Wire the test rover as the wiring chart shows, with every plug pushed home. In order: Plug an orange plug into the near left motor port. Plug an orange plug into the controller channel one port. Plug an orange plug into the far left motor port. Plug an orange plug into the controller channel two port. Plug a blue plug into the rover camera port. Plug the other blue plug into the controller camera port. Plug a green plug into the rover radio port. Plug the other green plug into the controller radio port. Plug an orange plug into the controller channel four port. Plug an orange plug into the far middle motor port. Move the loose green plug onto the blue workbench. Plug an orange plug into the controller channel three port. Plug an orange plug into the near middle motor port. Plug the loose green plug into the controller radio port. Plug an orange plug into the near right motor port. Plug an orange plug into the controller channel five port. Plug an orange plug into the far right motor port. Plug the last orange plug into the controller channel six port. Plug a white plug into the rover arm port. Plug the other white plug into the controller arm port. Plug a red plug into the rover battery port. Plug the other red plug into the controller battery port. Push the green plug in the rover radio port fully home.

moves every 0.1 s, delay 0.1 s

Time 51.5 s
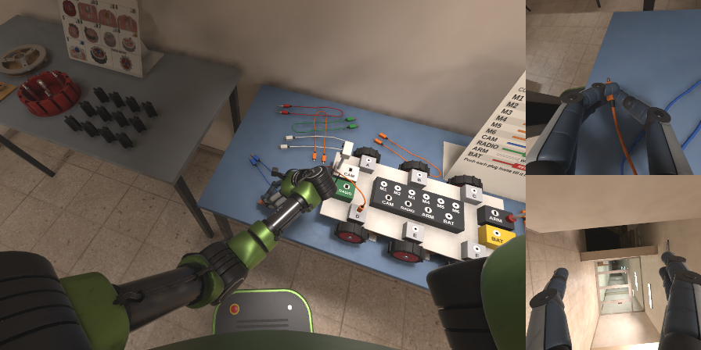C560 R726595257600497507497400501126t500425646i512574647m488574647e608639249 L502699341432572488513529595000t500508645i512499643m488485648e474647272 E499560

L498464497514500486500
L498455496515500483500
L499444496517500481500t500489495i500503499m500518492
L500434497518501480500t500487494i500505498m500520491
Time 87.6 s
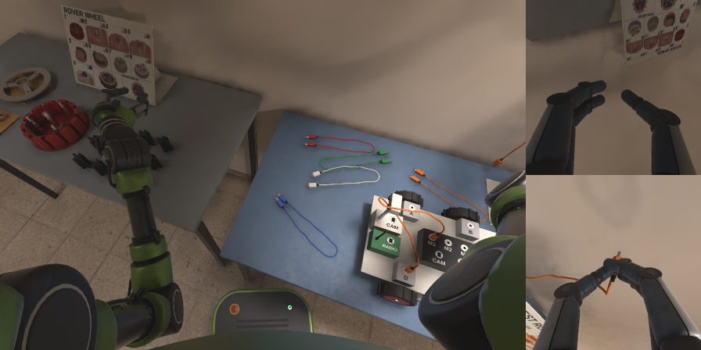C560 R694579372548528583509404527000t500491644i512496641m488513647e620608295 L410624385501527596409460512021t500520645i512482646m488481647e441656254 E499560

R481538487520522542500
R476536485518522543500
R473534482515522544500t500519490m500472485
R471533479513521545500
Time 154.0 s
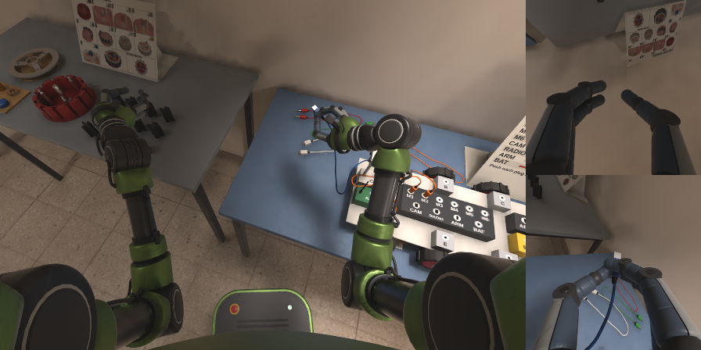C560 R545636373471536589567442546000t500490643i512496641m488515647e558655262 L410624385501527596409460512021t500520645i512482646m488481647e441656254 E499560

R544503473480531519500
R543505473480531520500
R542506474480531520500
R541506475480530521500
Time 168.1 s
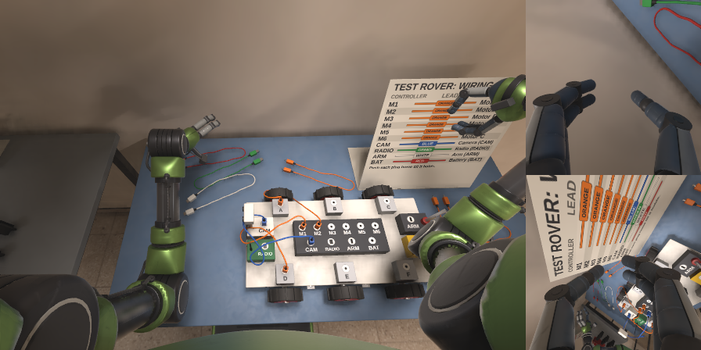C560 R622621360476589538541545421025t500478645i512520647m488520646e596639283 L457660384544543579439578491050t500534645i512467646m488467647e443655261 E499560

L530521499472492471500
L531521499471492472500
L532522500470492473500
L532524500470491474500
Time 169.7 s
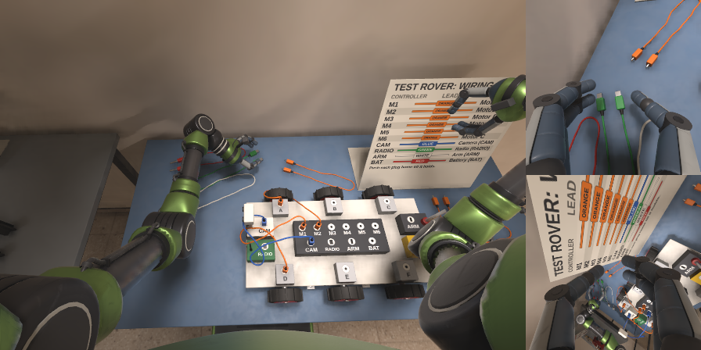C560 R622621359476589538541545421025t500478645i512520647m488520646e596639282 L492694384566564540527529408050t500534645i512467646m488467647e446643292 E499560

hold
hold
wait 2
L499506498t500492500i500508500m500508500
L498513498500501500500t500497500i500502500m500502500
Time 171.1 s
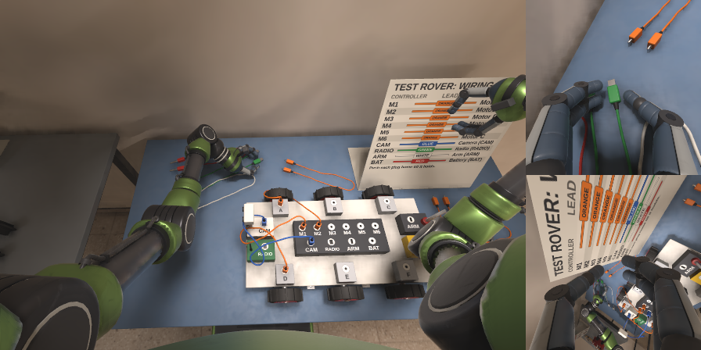C560 R622621359476589538541545421025t500478645i512520647m488520646e596639282 L492707383566564538525529408026t500521645i512478646m488478646e446641295 E499560

Lt500505502i500497501m500498501
Lt500504502i500498501m500498501
Lt500506502
Lt500500502i500502501m500503501
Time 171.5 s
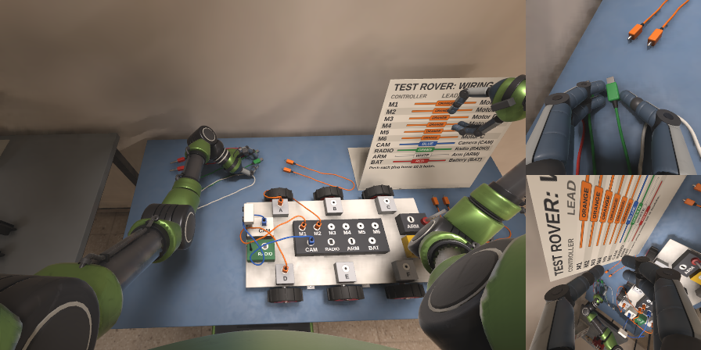C560 R622621360476589539541545421025t500478645i512520647m488520646e596639283 L491708384566564539525529408021t500518644i512480646m488481646e446641296 E499560

Lt500498501i500504500
Li500505500m500505500
Lt500497501i500505500m500506500
Lt500497501i500505500m500506500
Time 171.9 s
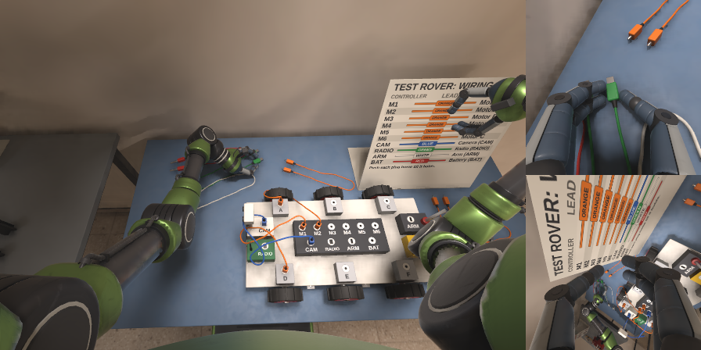C560 R622621360476589539541545421025t500478645i512520647m488520646e596639283 L491708384567564538525529408016t500516645i512483646m488484647e446641296 E499560

Lt500496501i500505500m500506500
Lt500502500i500505500m500501499
Li500505500
Li500505500
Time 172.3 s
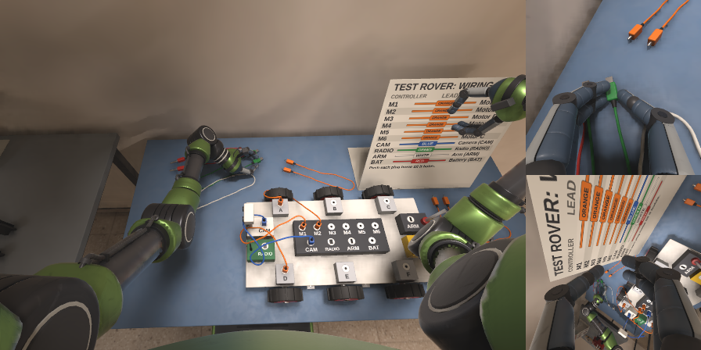C560 R622621360476589539541545421025t500478645i512520647m488520646e596639283 L491708384567564538525529408010t500514646i512488647m488485648e446641296 E499560

Li500505500
Li500505500
L499500498t500496499i500503499m500505499
L499499498t500486494i500510495m500513495
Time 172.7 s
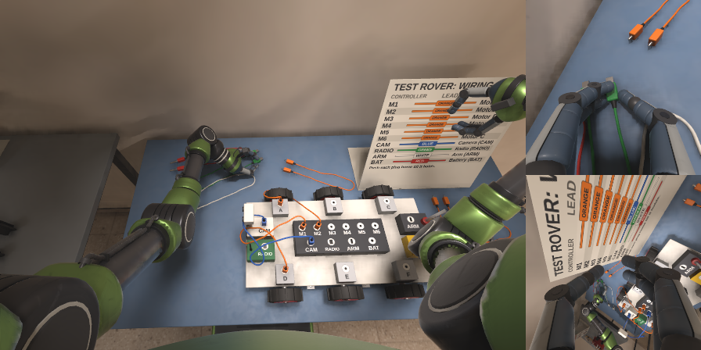C560 R622621360476589538541545421025t500478645i512520647m488520646e596639283 L491708384566564539526529408008t500515645i512494647m488485647e446641296 E499560

L499496498t500477488i500516490m500520491
L499492498t500479489i500514492
L499485499t500486493i500504498m500518492
L499480499t500491497i500501500m500518493
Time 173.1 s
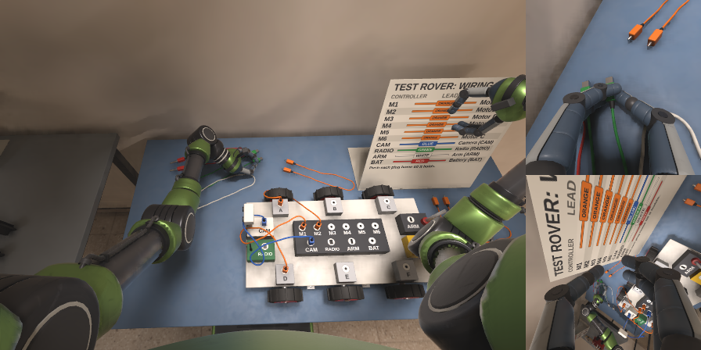C560 R622621359476589538541545421025t500478645i512520647m488520646e596639282 L491707383566564539526529408000t500509642i512503641m488484647e446642295 E499560

L499477499t500495499i500498501m500514495
L499479498t500494498i500500501m500515494
L500484499t500494498i500499501m500514495
hold
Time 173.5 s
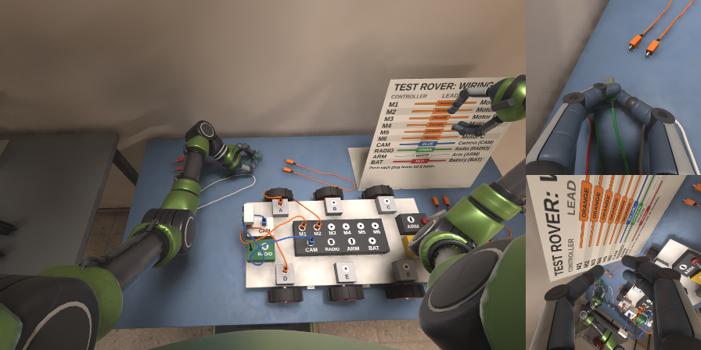C560 R622621359476589538541545421025t500478645i512520647m488520646e596639282 L491701383566564539525529408001t500511644i512501643m488485647e445643293 E499560

L500496499t500492497i500501499m500515494
Lt500489495i500503498m500517493
Lt500486494i500505497m500519492
Lt500492497i500501500m500515494
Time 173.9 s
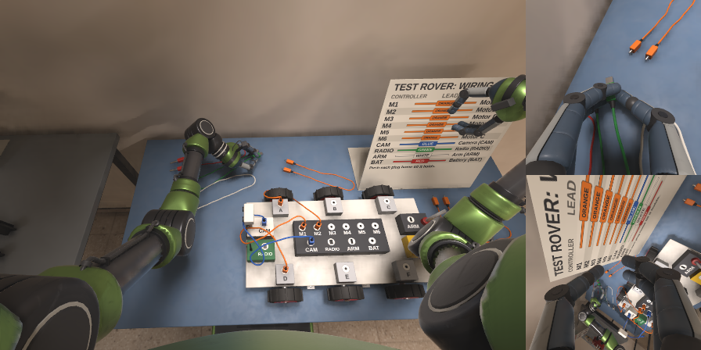C560 R622621359476589538541545421025t500478645i512520647m488520646e596639282 L491699383566564538525529408000t500511643i512502642m488485647e446643293 E499560

Lt500494498i500499501m500514495
L500492499501501498500
L501480499504502496500
L502461500508503493500
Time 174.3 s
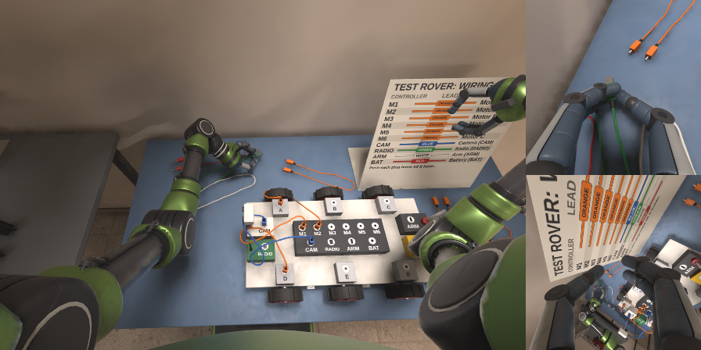C560 R622621359476589538541545421025t500478645i512520647m488520646e596639282 L491699383567564538525529408001t500511644i512501643m488485647e446643293 E499560

L502441501513504490500
L500426502517506489500
L499417502521506489500t500490496i500503499m500517493
L498415503524506491500t500487494i500505497m500519492
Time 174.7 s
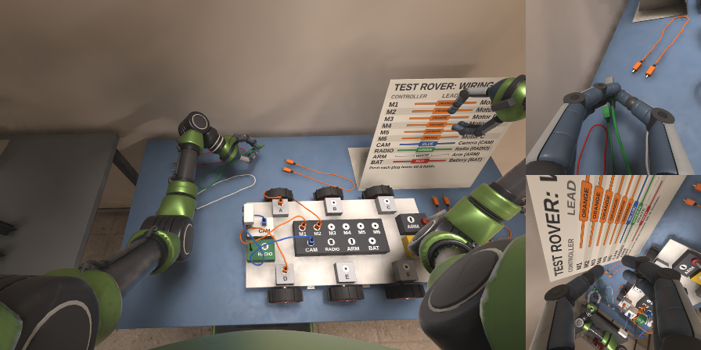C560 R622621359476589538541545421025t500478645i512520647m488520646e596639282 L492683384573553543525537411001t500511644i512501643m488485647e444645289 E499560

L498414503526505493500t500485493i500507496m500521491
L498414505527504496500t500483492i500507496m500523490
L499415505527503498500t500481490i500509495m500525488
L500416506527503501500t500480490i500509495m500526488
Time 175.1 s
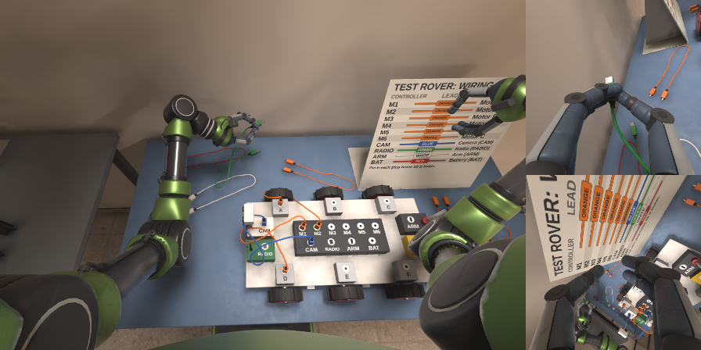C560 R622621360476589538541545421025t500478645i512520647m488520646e596639282 L492655386580534550524558422000t500510644i512504642m488485647e443646287 E499560

L501417508526502503500m500526487
L503417509526500504500t500483491i500506496m500525488
L504418510524499504500t500489495i500502499m500520491
L505416510523498504500t500495499i500498502m500516494
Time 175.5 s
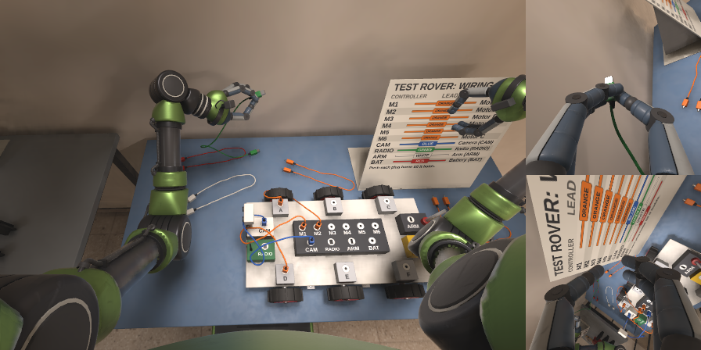C560 R622621360476589538541545421025t500478645i512520647m488520646e596639282 L493625389580519557520581445000t500510643i512504641m488485647e444643293 E499560

L504415510522497504500i500498501
L504414508521496504500t500493498
L504414506520495503500m500514494
L503413504519495502500
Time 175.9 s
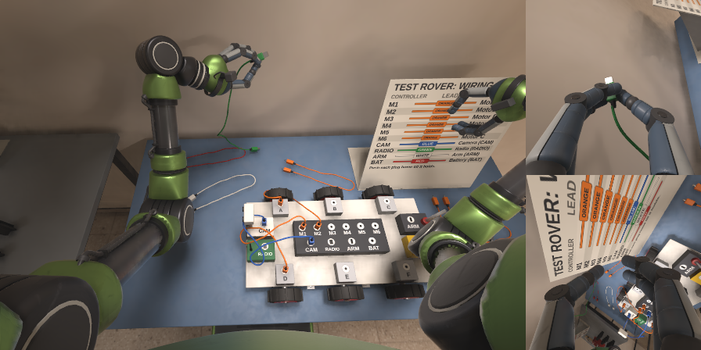C560 R622621359476589538541545421025t500478645i512520647m488520646e596639282 L494598393577508563517593467001t500512645i512502643m488486647e446636303 E499560

L501413503518495501500
L499414502517495499500
L498419501515494498500
L498429499512495497500
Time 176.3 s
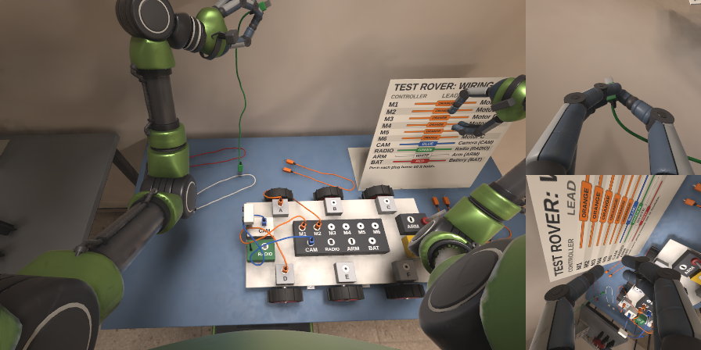C560 R622621359476589538541545421025t500478645i512520647m488520646e596639282 L495573394574498567517597484001t500512645i512502643m488486647e447628311 E499560

L497444497509495497500
L497462497
L498479497
hold
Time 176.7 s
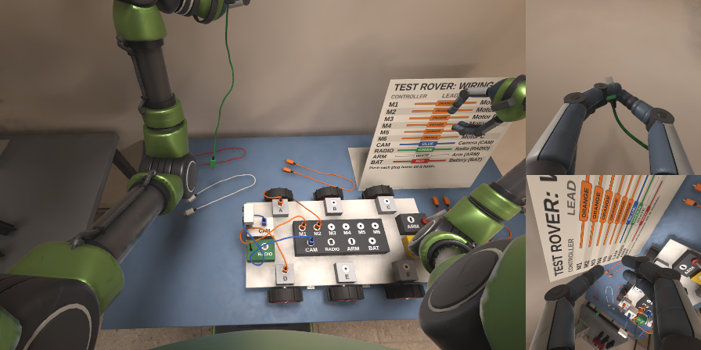C560 R622621359476589538541545421025t500478645i512520647m488520646e596639282 L495552394570488570520598497001t500512645i512502643m488486647e449619319 E499560

hold
L498499499501500500500
hold
hold
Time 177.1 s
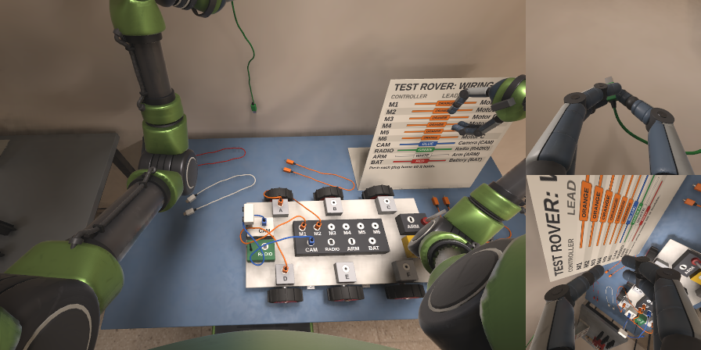C560 R622621359476589538541545421025t500478645i512520647m488520646e596639282 L495551394570488571520598497001t500512645i512502643m488486647e449619319 E499560

hold
L499499498
hold
hold
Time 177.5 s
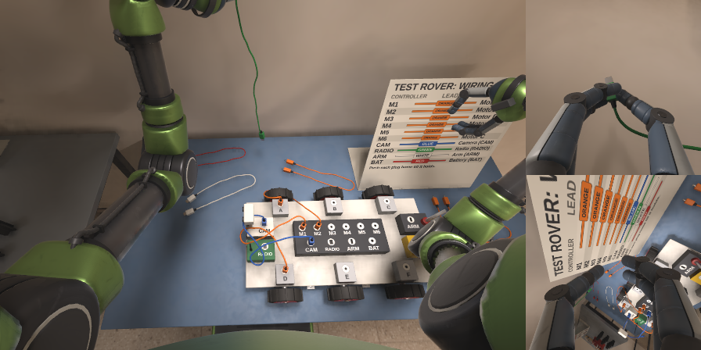C560 R622621359476589538541545421025t500478645i512520647m488520646e596639282 L495551394570487570520598498001t500512645i512502643m488486647e449619319 E499560

hold
hold
hold
hold
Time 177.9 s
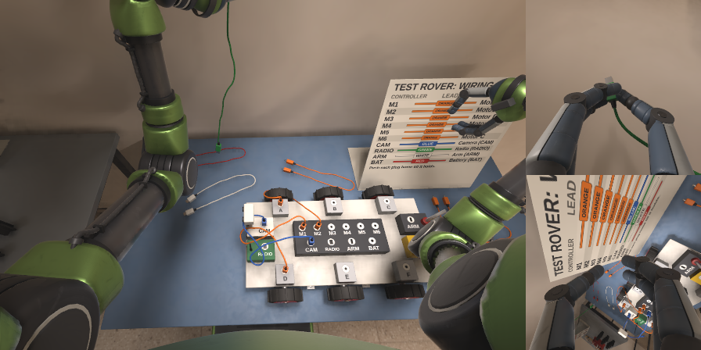C560 R622621359476589538541545421025t500478645i512520647m488520646e596639282 L495551394570487570520598498001t500512645i512502643m488486647e449619319 E499560

hold
hold
hold
hold
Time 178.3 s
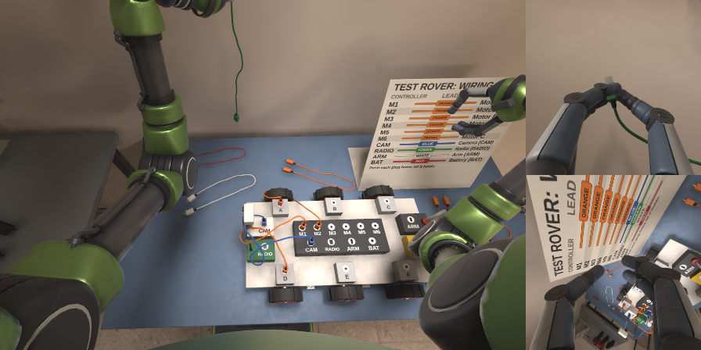C560 R622621359476589538541545421025t500478645i512520647m488520646e596639282 L495551394570487570520598498001t500512645i512502643m488486647e449619319 E499560

hold
hold
hold
hold
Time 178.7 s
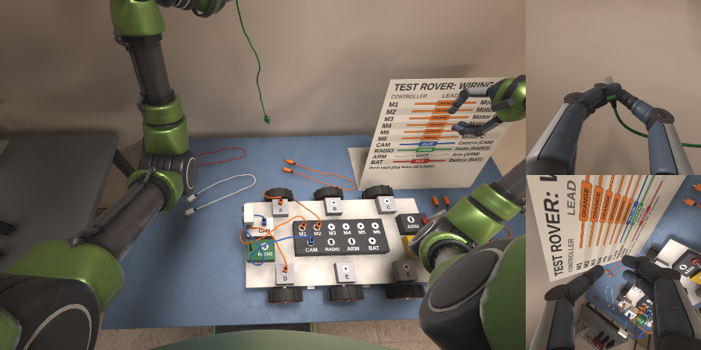C560 R622621359476589538541545421025t500478645i512520647m488520646e596639282 L495551394570487570520598498001t500512645i512502643m488486647e449619319 E499560

hold
hold
hold
hold
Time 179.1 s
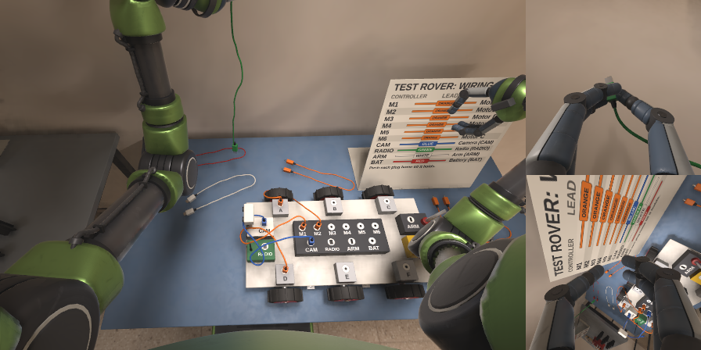C560 R622621359476589538541545421025t500478645i512520647m488520646e596639282 L495551394570487570520598498001t500512645i512502643m488486647e449619319 E499560

hold
hold
hold
hold
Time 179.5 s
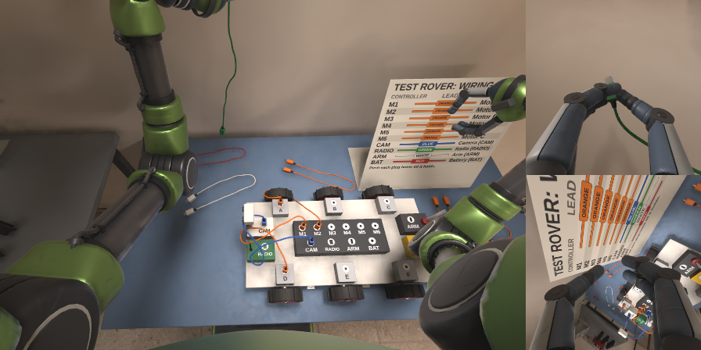C560 R622621359476589538541545421025t500478645i512520647m488520646e596639282 L495551394570487570520598498001t500512645i512502643m488486647e449619319 E499560

hold
hold
hold
hold
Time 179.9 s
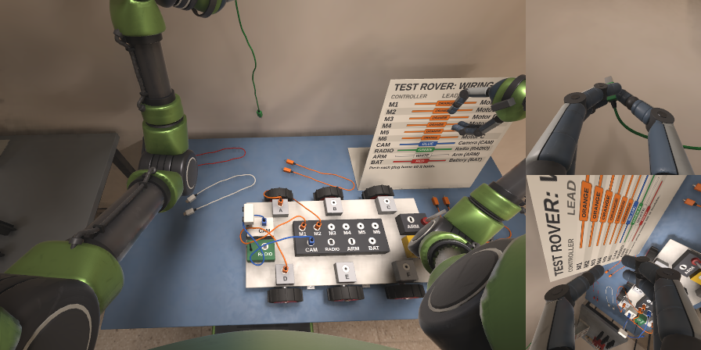C560 R622621359476589538541545421025t500478645i512520647m488520646e596639282 L495551394570487570520598498001t500512645i512502643m488486647e449619319 E499560

hold
hold
hold
hold
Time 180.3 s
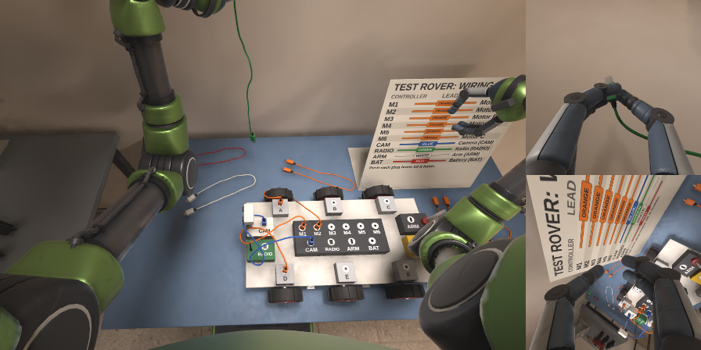C560 R622621359476589538541545421025t500478645i512520647m488520646e596639282 L495551394570487570520598498001t500512645i512502643m488486647e449619319 E499560

hold
hold
hold
hold
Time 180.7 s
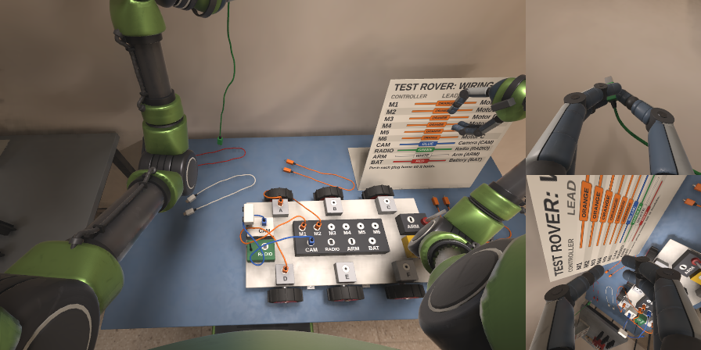C560 R622621359476589538541545421025t500478645i512520647m488520646e596639282 L495551394570487570520598498001t500512645i512502643m488486647e449619319 E499560

hold
hold
hold
hold
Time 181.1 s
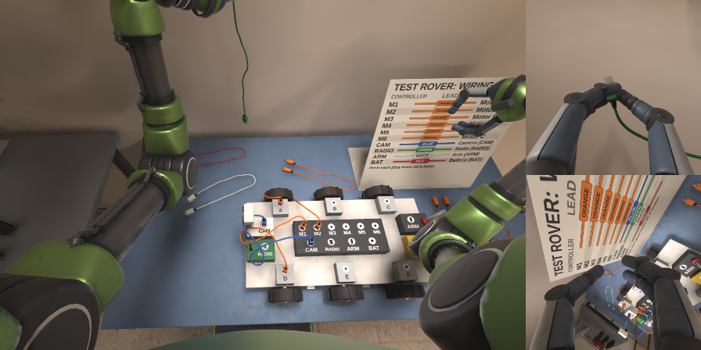C560 R622621359476589538541545421025t500478645i512520647m488520646e596639282 L495551394570487570520598498001t500512645i512502643m488486647e449619319 E499560

hold
hold
L497499496500500499500
L494499494
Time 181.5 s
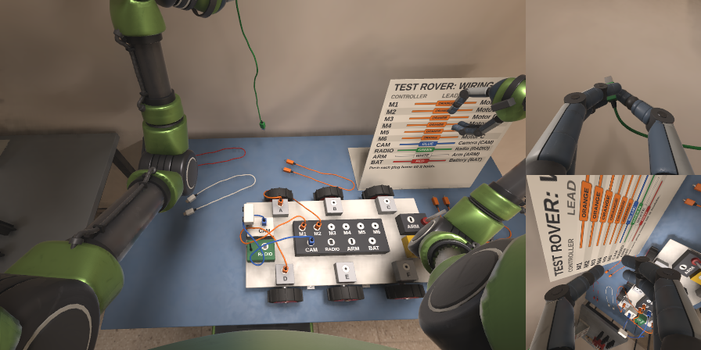C560 R622621359476589538541545421025t500478645i512520647m488520646e596639282 L495551394570487570520598498001t500512645i512502643m488486647e449619319 E499560

L489498490501501498500
L484498487501501498500
L478498482502502497500
L472498478503502496500
